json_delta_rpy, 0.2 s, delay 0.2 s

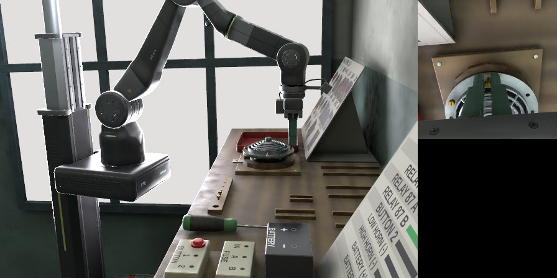R 628 -35 73, 0 0 -100, 23 -97 0, 8. Base. Camera 893 -1253 378, -38 90 -23, 92 38 -4

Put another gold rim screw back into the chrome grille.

{"arm": {"position": {"x": 0.1, "y": 0.5, "z": -1.0}, "grip": 0.00}}
